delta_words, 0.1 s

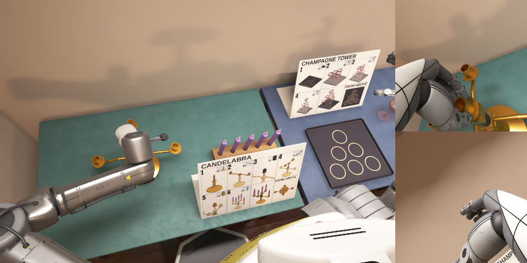R 596 565 494, -86 11 49, 44 -30 85, 104, tips 9 -10 133, 25 112 135, 7 113 135, -11 113 131. L -168 868 379, 0 100 -1, 57 0 -82, 21, tips 15 -31 134, 26 -67 135, 6 -69 135, -11 -44 68. Base. Camera 1123, 6 89 45, 100 -7 0

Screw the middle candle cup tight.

R away 1 tipaway 0 L left 1 up 1 near 1 cw 28 tipright 1 close 15t501488497i499506498m500508497r500500497 B500500500
